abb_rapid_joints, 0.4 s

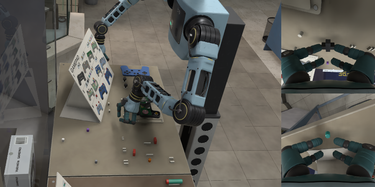R joints 60 64 -106 81 98 -38 -151, 425 -363 16, 8 23 -97, -94 33 0, 22, tips 19 -19 109, 19 19 109, -19 19 109, -19 -19 109. L joints 10 40 -67 118 4 -81 -8, 321 134 34, 34 7 -94, -19 98 0, 22, tips 19 19 109, 19 -20 109, -19 -16 107, -19 14 107. Torso joints 892. Base. Camera 520 1326 1069, -18 -79 -58, -98 13 12
T_ROB_R: MoveAbsJ [60.4,64.0,-105.6,81.0,98.4,-38.0,-151.1], vmax, fine, tool0;
T_ROB_R: g_MoveTo 22.1;
T_ROB_R: Set_thumb [18.6,-19.1,109.0];
T_ROB_R: Set_index [18.6,19.2,109.3];
T_ROB_R: Set_middle [-18.6,18.7,109.4];
T_ROB_R: Set_ring [-18.6,-19.3,108.9];
T_ROB_L: MoveAbsJ [10.3,40.3,-67.0,117.7,4.3,-80.5,-8.4], vmax, fine, tool0;
T_ROB_L: g_MoveTo 22.5;
T_ROB_L: Set_thumb [18.6,18.9,109.0];
T_ROB_L: Set_index [18.6,-19.8,109.4];
T_ROB_L: Set_middle [-18.6,-16.3,106.6];
T_ROB_L: Set_ring [-18.6,14.4,106.7];
Set_torso [891.9];
Set_base [0.0,0.0,0.0];

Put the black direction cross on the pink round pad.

T_ROB_R: MoveAbsJ [60.5,64.1,-105.7,81.1,98.3,-38.0,-151.0], vmax, fine, tool0;
T_ROB_R: g_MoveTo 22.3;
T_ROB_R: Set_index [18.6,19.5,109.2];
T_ROB_R: Set_middle [-18.6,18.8,109.3];
T_ROB_R: Set_ring [-18.6,-18.6,109.6];
T_ROB_L: MoveAbsJ [6.0,33.2,-78.9,121.7,-7.9,-87.6,-7.8], vmax, fine, tool0;
T_ROB_L: g_MoveTo 7.1;
T_ROB_L: Set_thumb [18.6,15.7,107.6];
T_ROB_L: Set_index [18.6,-14.5,107.0];
T_ROB_L: Set_middle [-18.6,-16.0,106.7];
T_ROB_L: Set_ring [-18.6,14.7,106.9];
